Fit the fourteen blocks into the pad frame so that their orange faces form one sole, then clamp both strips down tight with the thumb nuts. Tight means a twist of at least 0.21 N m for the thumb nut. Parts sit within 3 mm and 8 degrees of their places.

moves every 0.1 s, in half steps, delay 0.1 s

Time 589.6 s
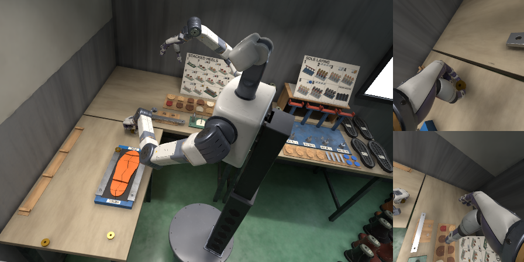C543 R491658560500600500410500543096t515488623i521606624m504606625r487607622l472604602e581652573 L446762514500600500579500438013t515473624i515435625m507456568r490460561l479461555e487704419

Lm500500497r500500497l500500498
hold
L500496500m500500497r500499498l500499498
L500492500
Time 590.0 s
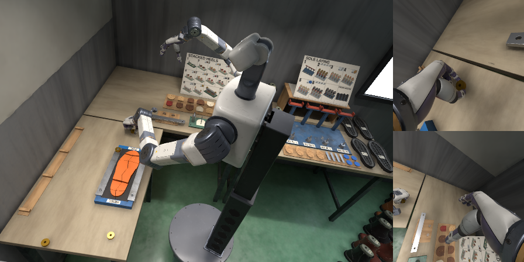C543 R491658560500600500410500543096t515488623i521606624m504606625r487607622l472604602e581652573 L446762514500600500579500438013t515473624i515435625m507456565r490460558l479460553e487704419

L500484500
L502474499m500499499r499499499l500499499
L502462499e485492492
L499450498
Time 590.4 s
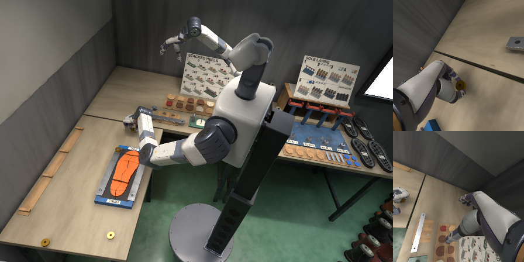C543 R491659560500600500410500543096t515488623i521606624m504606625r487607622l472604602e581652573 L447757514500600500579500438013t515473624i515435625m507455563r490459557l479459551e486703418

L504446489t500490498r500499499l500499499
L513446473
L526460453
L534478438
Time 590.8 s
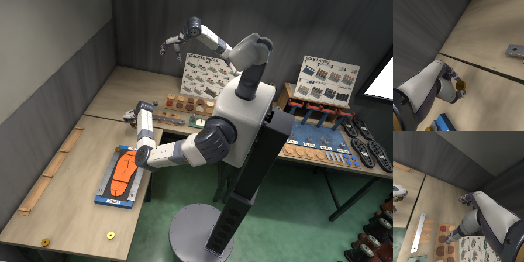C543 R491659560500600500410500543096t515488623i521606624m504606625r487607622l472604602e581652573 L449747509500600500579500438013t515473624i515435625m507455563r490458556l478458550e483704411

L536492430
L535498428
L536500430e502516429
L538500429
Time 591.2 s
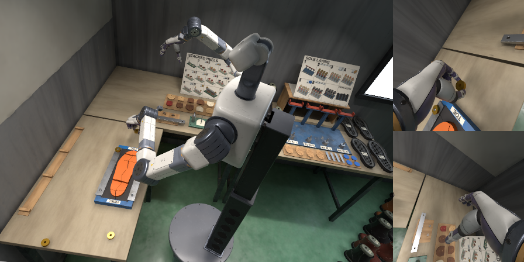C543 R491658560500600500410500543096t515488623i521606624m504606625r487607622l472604602e581652573 L457745495500600500579500438013t515473624i515435625m507455563r490458556l478458550e484708397

L538500429
L536502426
L533500427
L532500430
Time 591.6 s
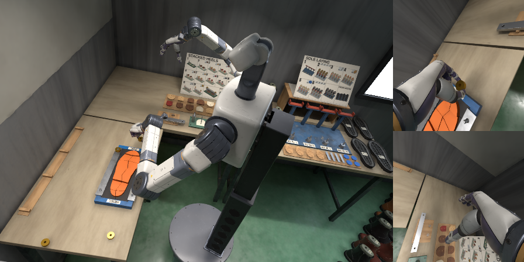C543 R491658560500600500410500543096t515488623i521606624m504606625r487607622l472604602e581652573 L463745482500600500579500438013t515473624i515435625m507455563r490458556l478458550e486710386

L531500437
L527500443
L523502452e505494453
L519504463
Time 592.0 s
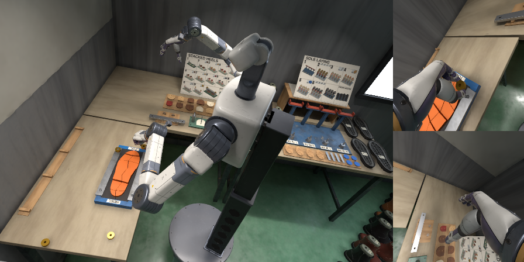C543 R491658560500600500410500543096t515488623i521606624m504606625r487607622l472604602e581652573 L470745468500600500579500438013t515473624i515435625m507455563r490458556l478458550e489711370

L514508475
L507512487
L501510497
hold
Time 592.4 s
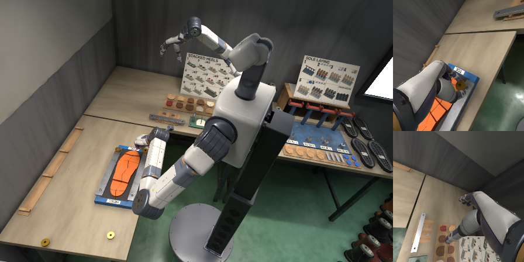C543 R491658560500600500410500543096t515488623i521606624m504606625r487607622l472604602e581652573 L472747464500600500579500438013t515473624i515435625m507455563r490458556l478458550e490711366

hold
L500500500
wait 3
L499502498
L501504497
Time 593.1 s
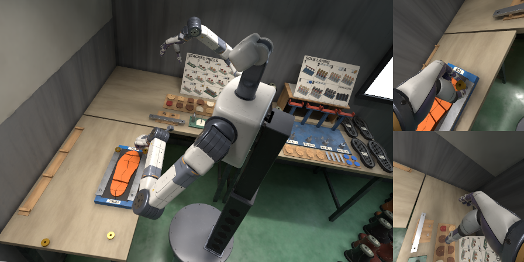C543 R491658560500600500410500543096t515488623i521606624m504606625r487607622l472604602e581652573 L472748464500600500579500438013t515473624i515435625m507455563r490458556l478458550e490711366

L501506497
L502506499
L500506500
hold
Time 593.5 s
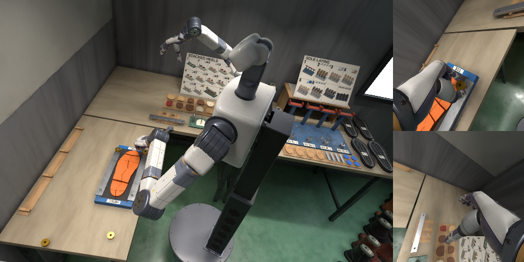C543 R491658560500600500410500543096t515488623i521606624m504606625r487607622l472604602e581652573 L472749464500600500579500438013t515473624i515435625m507455563r490458556l478458550e491711366

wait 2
L500500500
L500502500
L500504500
L500504500
L500504500
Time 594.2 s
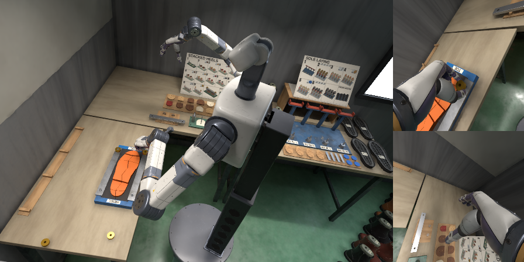C543 R491658560500600500410500543096t515488623i521606624m504606625r487607622l472604602e581652573 L472750464500600500579500438013t515473624i515435625m507455563r490458556l478458550e491711366

L500504500
L500504500
L500504500
L500506500
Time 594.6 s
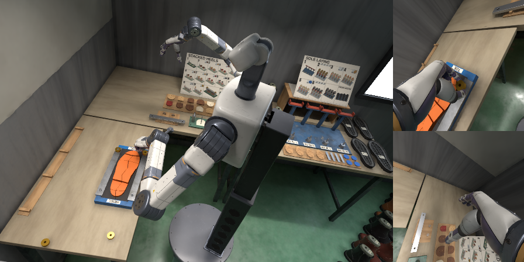C543 R491658560500600500410500543096t515488623i521606624m504606625r487607622l472604602e581652573 L472750464500600500579500438013t515473624i515435625m507455563r490458556l478458550e491711365

L500506500
L500504500
L500504500
L500504500
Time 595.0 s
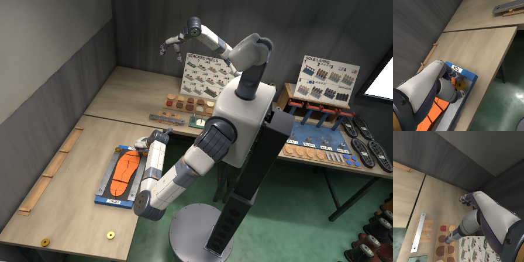C543 R491658560500600500410500543096t515488623i521606624m504606625r487607622l472604602e581652573 L472752464500600500579500438013t515473624i515435625m507455563r490458556l478458550e492711365

L500504500
hold
L501502502
L501502502
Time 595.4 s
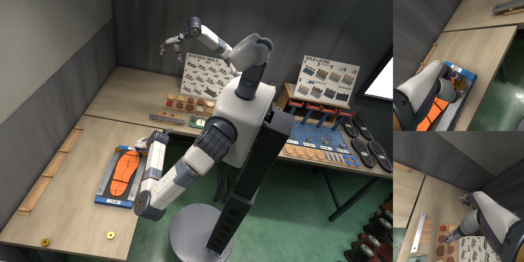C543 R491658560500600500410500543096t515488623i521606624m504606625r487607622l472604602e581652573 L472752464500600500579500438013t515473624i515435625m507455563r490458556l478458550e492712365

L500502500
L500502500
L500504500
hold
L500502500
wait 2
Lt501495499i501505499m500500501r500500501l500500501
Lt500504500i500496500m500500502r500501502
Lt500505500i500495500m500500503r500501503l500501502
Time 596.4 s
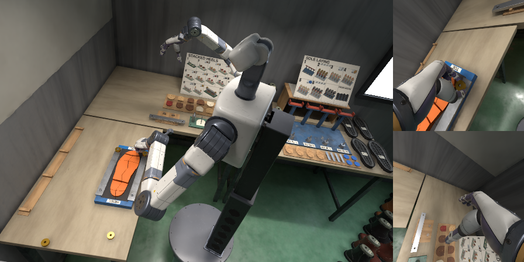C543 R491658560500600500410500543096t515488623i521606624m504606625r487607622l472604602e581652573 L472753464500600500579500438014t515474624i515435625m507455564r490458557l478458551e492712365

Lm500500503l501501502
L500500500r500500502
Lm500500502l501500501
Lt500499500i500502500r500500502l500500501
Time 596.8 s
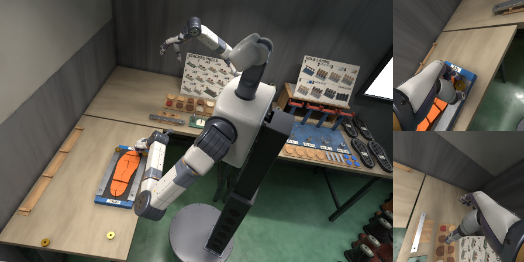C543 R491658560500600500410500543096t515488623i521606624m504606625r487607622l472604602e581652573 L472753464500600500579500438020t515478624i515430625m507455568r490459560l479459553e492712365

Lt500494499i500506499l500500501
Lt501488498i501511498m500500501
Lt501486498i502514498l500500501
Lt498488498i502513497m500500501
Lt497488498i502512497r500500501
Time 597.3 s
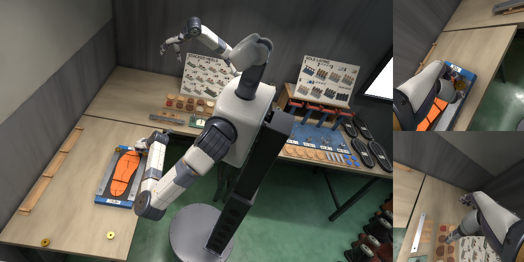C543 R491658560500600500410500543096t515488623i521606624m504606625r487607622l472604602e581652573 L472753464500600500579500438013t515473624i515435625m507455569r490459561l478459555e492712365

Li504512496m500500501
Lt497487497i505513496
Lt496486497i504513496
Lt497485497i504514496
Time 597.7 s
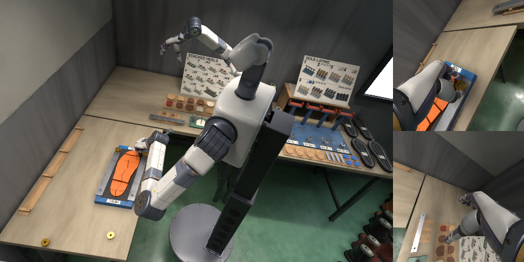C543 R491658560500600500410500543096t515488623i521606624m504606625r487607622l472604602e581652573 L472753464500600500579500438012t510473624i520436625m507455570r490459562l478459555e492712365

Lt498484498i503514496
Lt499484498i501515496
hold
Lt497498500i502502500
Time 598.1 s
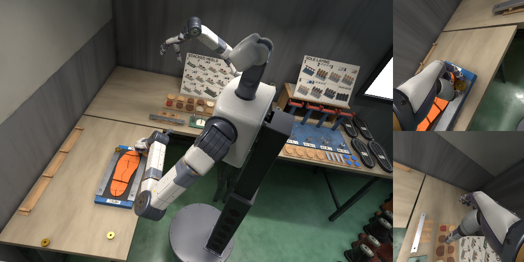C543 R491658560500600500410500543096t515488623i521606624m504606625r487607622l472604602e581652573 L472753464500600500579500438005t502468624i528440625m507455570r490459562l478459555e492712365

Lt496501500i504499500
Lt496502500i504498500
Lt501504500i499495500
Lt508507500i492492500
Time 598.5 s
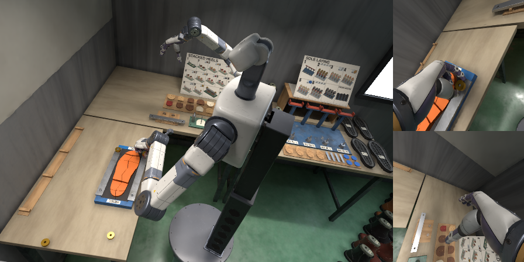C543 R491658560500600500410500543096t515488623i521606624m504606625r487607622l472604602e581652573 L472753464500600500579500438007t497470624i532439625m507455570r490459562l478459555e492712365

Lt514508500i486492500
Lt514506500i486495500
Lt509500499i492502499
Lt504492499i497509499
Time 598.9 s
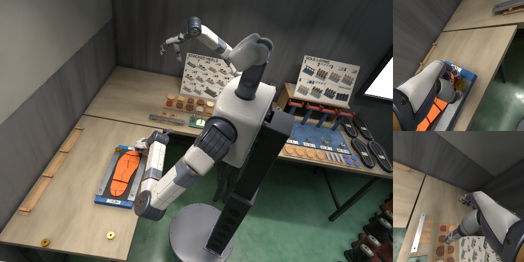C543 R491658560500600500410500543096t515488623i521606624m504606625r487607622l472604602e581652573 L472753464500600500579500438019t513477624i517431625m507455570r490459562l478459555e492712365

Lt502487498i501513498
Lt499487498i502513497
Lt498488498
Lt498488497i503513496
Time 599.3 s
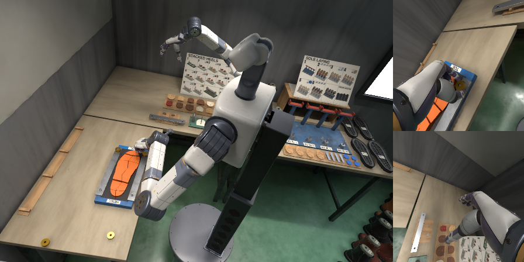C543 R491658560500600500410500543096t515488623i521606624m504606625r487607622l472604602e581652573 L472753464500600500579500438013t513473624i516435625m507455570r490459562l478459555e492712365

Lt497487497i504513496
Lt497486497i505513496
Lt496485497i504514496
Lt498484498i503514496
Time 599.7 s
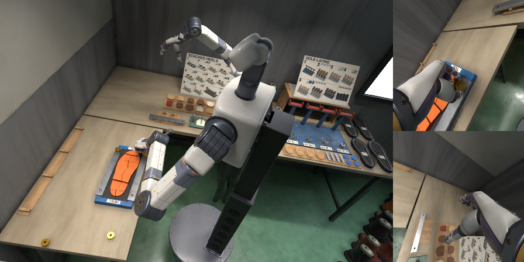C543 R491658560500600500410500543096t515488623i521606624m504606625r487607622l472604602e581652573 L472753464500600500579500438012t509472624i521436625m507455570r490459562l478459555e492712365

Lt499484498i501515496
Lt501484498i500515496
Lt497496500i503504500
Lt496499500i503501500
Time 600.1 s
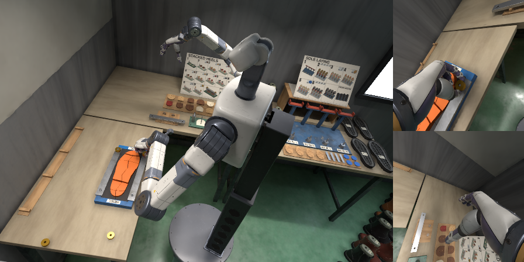C543 R491658560500600500410500543096t515488623i521606624m504606625r487607622l472604602e581652573 L472753464500600500579500438005t500468624i529441625m507455570r490459562l478459555e492712365

Lt496501500i504498500
Lt499503500i501497500
Lt505507500i495493500
Lt512508500i488492500
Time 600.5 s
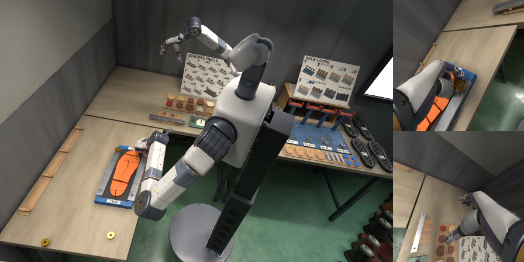C543 R491658560500600500410500543096t515488623i521606624m504606625r487607622l472604602e581652573 L472753464500600500579500438010t499471625i530437625m507455570r490459562l478459555e492712365

Lt515507500i486494500
Lt512502499i490499499
Lt506495499i495506499
Lt502488498i499511498
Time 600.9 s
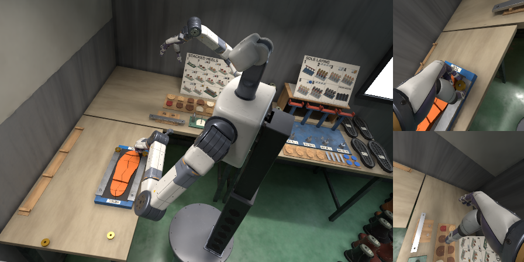C543 R491658560500600500410500543096t515488623i521606624m504606625r487607622l472604602e581652573 L472753464500600500579500438016t514475624i516433625m507455570r490459562l478459555e492712365

Lt501486498i501513498
Lt498488498i502513497
Lt498488497i503513496
Lt498487497i504513496
Lt497486497i505513496
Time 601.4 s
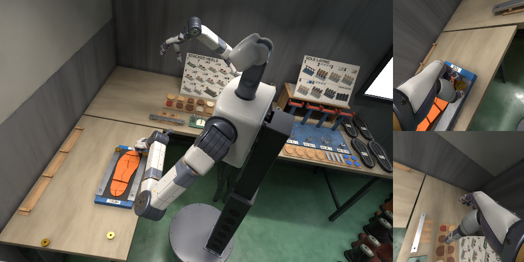C543 R491658560500600500410500543096t515488623i521606624m504606625r487607622l472604602e581652573 L472753464500600500579500438013t513473624i517435625m507455570r490459562l478459555e492712365

Lt496485497i504514496
Lt497484498i503514496
Lt499484498i502515496
Lt500484498
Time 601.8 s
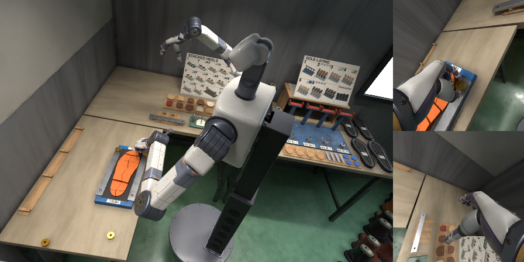C543 R491658560500600500410500543096t515488623i521606624m504606625r487607622l472604602e581652573 L472753464500600500579500438010t505471625i525438625m507455570r490459562l478459555e492712365

Lt502484498i498514496
Lt497498500i503502500
Lt496501500i505499500
Lt497502500i503498500
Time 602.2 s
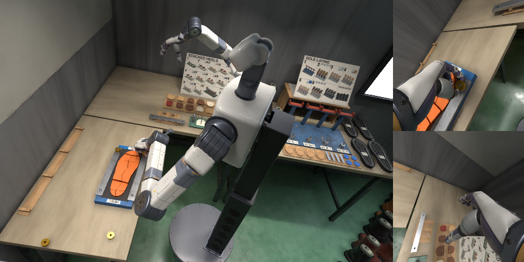C543 R491658560500600500410500543096t515488623i521606624m504606625r487607622l472604602e581652573 L472753464500600500579500438006t499469625i530440625m507455570r490459562l478459555e492712365

Lt502505500i498495500
Lt509507500i490492500
Lt515508500i486493500
Lt513504499i487497499
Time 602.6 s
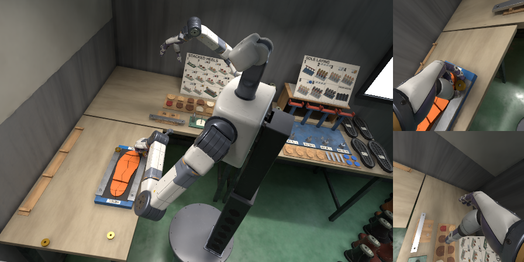C543 R491658560500600500410500543096t515488623i521606624m504606625r487607622l472604602e581652573 L472753464500600500579500438015t504474625i525433625m507455570r490459562l478459555e492712365

Lt508498499i493503499
Lt503491498i498509498
Lt502487498i501513498
Lt499487498i502513498
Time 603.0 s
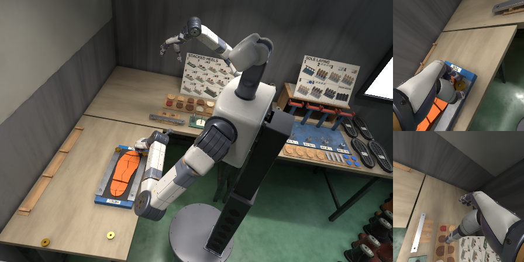C543 R491658560500600500410500543096t515488623i521606624m504606625r487607622l472604602e581652573 L472753464500600500579500438014t514474624i515434625m507455570r490459562l478459555e492712365

Lt498487498i502513497
Lt498487497i504513496
Lt497487497i504513496
Lt497486497i505514496
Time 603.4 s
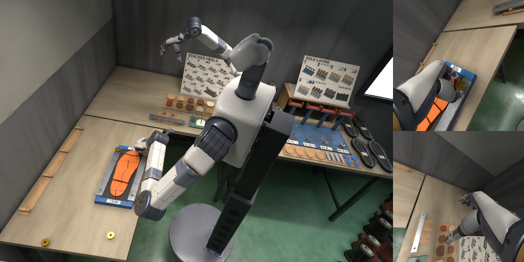C543 R491658560500600500410500543096t515488623i521606624m504606625r487607622l472604602e581652573 L472753464500600500579500438013t512473625i518435625m507455570r490459562l478459555e492712365

Lt497484497i504514496
Lt498484498i503515496
Lt499483498i501515496
Li499515496
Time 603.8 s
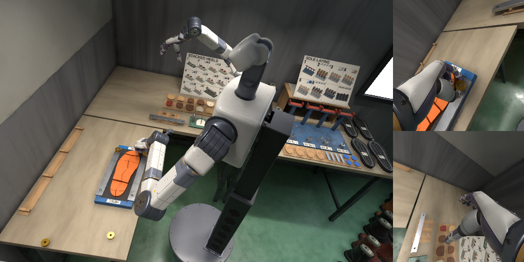C543 R491658560500600500410500543096t515488623i521606624m504606625r487607622l472604602e581652573 L472753464500600500579500438009t504471625i526438625m507455570r490459562l478459555e492712365

L500502500t497497500i502503500
Lt496500500i503500500
Lt496501500i503498500
Lt500504500i500496499
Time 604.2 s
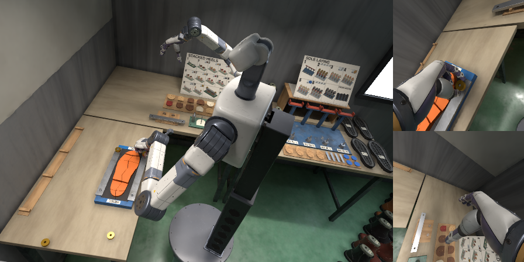C543 R491658560500600500410500543096t515488623i521606624m504606625r487607622l472604602e581652573 L472753464500600500579500438006t498469624i531440625m507455570r490459562l478459555e492712365

Lt507507500i494493500
Lt514508500i488492500
Lt515506500i486494500
Lt510501499i490500499
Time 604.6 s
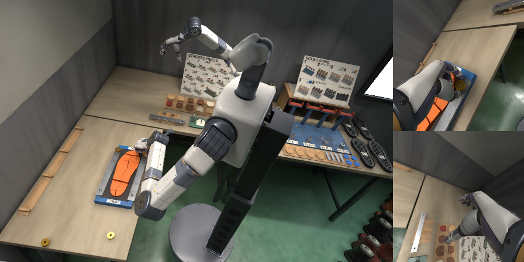C543 R491658560500600500410500543096t515488623i521606624m504606625r487607622l472604602e581652573 L472753464500600500579500438015t505474625i525433625m507455570r490459562l478459555e492712365

Lt505494499i496507499
Lt502488498i500513498
Lt501486498i501514498
Lt498487498i502513497
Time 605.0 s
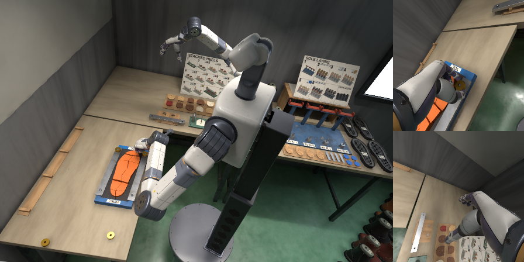C543 R491658560500600500410500543096t515488623i521606624m504606625r487607622l472604602e581652573 L472753464500600500579500438014t514474624i515434625m507455570r490459562l478459555e492712365

Li503513496
Lt497487497i505513496
Lt496486497i505514496
Lt496485497i505514496
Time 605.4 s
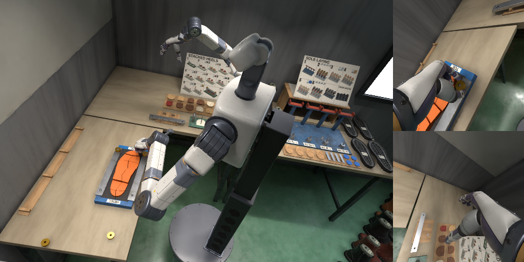C543 R491658560500600500410500543096t515488623i521606624m504606625r487607622l472604602e581652573 L472753464500600500579500438013t511473625i519435625m507455570r490459562l478459555e492712365

Lt497484498i503515496
Lt499483498i502515496
Lt501483498i500515496
Li498514496
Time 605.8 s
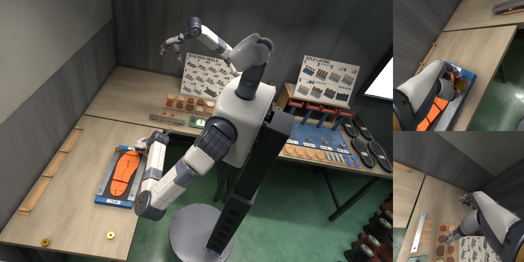C543 R491658560500600500410500543096t515488623i521606624m504606625r487607622l472604602e581652573 L472753464500600500579500438007t503470625i527439625m507455570r490459562l478459555e492712365

Lt496499500i502501500
Lt496502500i504498500
Lt498503500i502497500
Lt504506500i497494500
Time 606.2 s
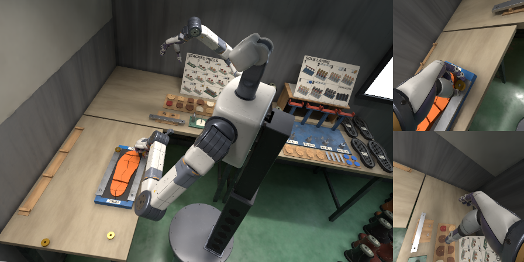C543 R491658560500600500410500543096t515488623i521606624m504606625r487607622l472604602e581652573 L472753464500600500579500438006t498469625i532440625m507455570r490459562l478459555e492712365

Lt510508500i489492500
Lt514507500i485493500
Lt512503499i488498499
Lt507497499i494505499
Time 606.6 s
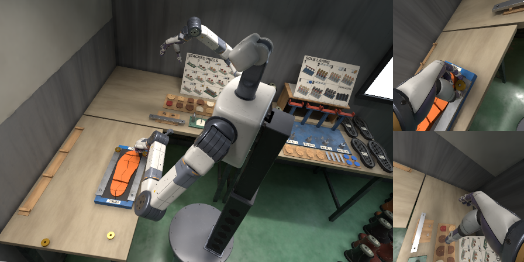C543 R491658560500600500410500543096t515488623i521606624m504606625r487607622l472604602e581652573 L472753464500600500579500438018t510476625i519431625m507455570r490459562l478459555e492712365

Lt503490498i499511498
Lt502486498i501514498
Lt499487498i502513497
Lt498487497i503513496
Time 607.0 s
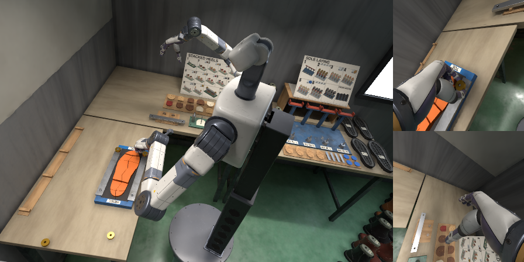C543 R491658560500600500410500543096t515488623i521606624m504606625r487607622l472604602e581652573 L472753464500600500579500438014t514474625i515435625m507455570r490459562l478459555e492712365

Lt497487497i504513496
Lt497486497i504513496
Lt497485497i504514496
Lt498484497i504514496
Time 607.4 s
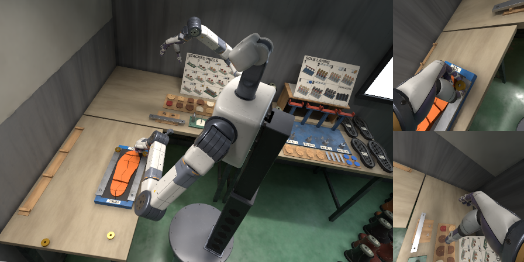C543 R491659560500600500410500543096t515488623i521606624m504606625r487607622l472604602e581652573 L472753464500600500579500438013t510473624i519435625m507455570r490459562l478459555e492712365

Lt499484498i503515496
Lt500484498i501515496
Li499514496
Lt497498500i503502500
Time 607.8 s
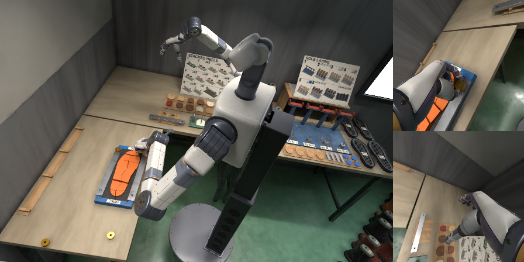C543 R491658560500600500410500543096t515488623i521606624m504606625r487607622l472604602e581652573 L472753464500600500579500438006t502468624i527440625m507455570r490459562l478459555e492712365

Lt496502500i504499500
Lt497503500i504498500
Lt501505500i499495500
Lt508508500i492492500
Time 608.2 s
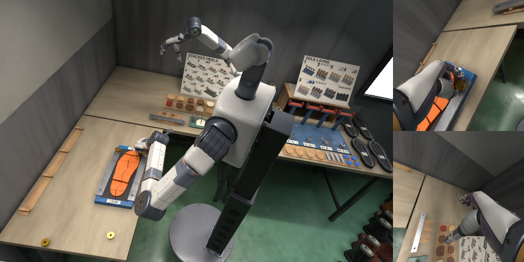C543 R491658560500600500410500543096t515488623i521606624m504606625r487607622l472604602e581652573 L472753464500600500579500438007t497469624i532439625m507455570r490459562l478459555e492712365

Lt514508500i486492500
Lt514506500i486495500
Lt509499500i492502500
Lt504492499i497509499
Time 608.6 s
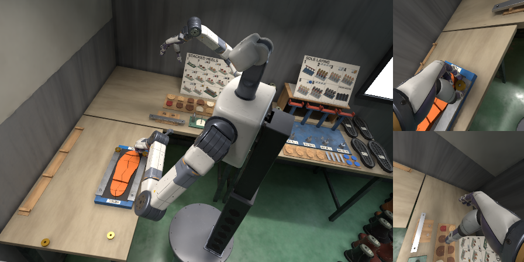C543 R491658560500600500410500543096t515488623i521606624m504606625r487607622l472604602e581652573 L472753464500600500579500438019t513477624i517431625m507455570r490459562l478459555e492712365

Lt502486498i501514497
Lt499487498i502513497
hold
Lt497488497i503512496
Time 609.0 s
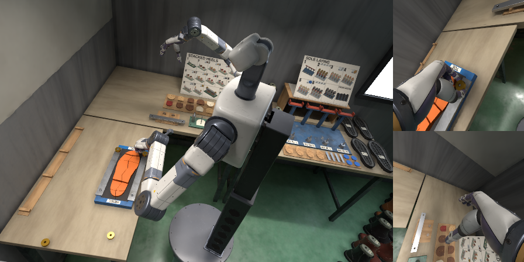C543 R491658560500600500410500543096t515488623i521606624m504606625r487607622l472604602e581652573 L472753464500600500579500438013t514473625i516435625m507455570r490459562l478459555e492712365

Lt497487497i504513496
Lt497486497i505513496
Lt497485497i504514496
Lt498485498i503514496
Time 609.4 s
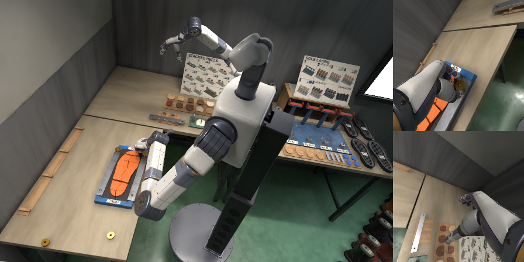C543 R491658560500600500410500543096t515488623i521606624m504606625r487607622l472604602e581652573 L472753464500600500579500438011t509472624i520436625m507455570r490459562l478459555e492712365

Lt499485498i501515496
Lt501485498i500514496
Lt497497500i503503500
Lt496500500i504500500
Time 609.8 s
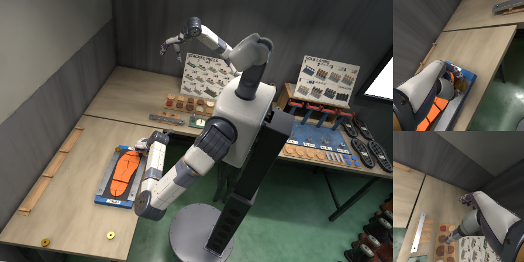C543 R491658560500600500410500543096t515488623i521606624m504606625r487607622l472604602e581652573 L472753464500600500579500438004t501468624i528441625m507455570r490459562l478459555e492712365

Lt495502500i504498500
Lt498503500i501497500
Lt505507500i495494500
Lt513508500i489492500
